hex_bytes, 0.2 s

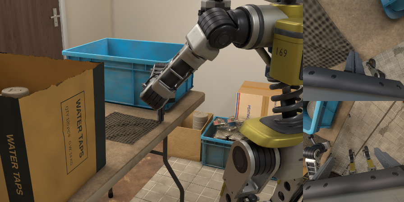R 259 218 1451, 0 100 0, 95 0 31, 110. L 38 576 1372, -1 100 0, 96 1 29, 2. Camera 597, 0 34 94, 100 0 0

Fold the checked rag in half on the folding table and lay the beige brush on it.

800800800800800800000806813821800800800FFF
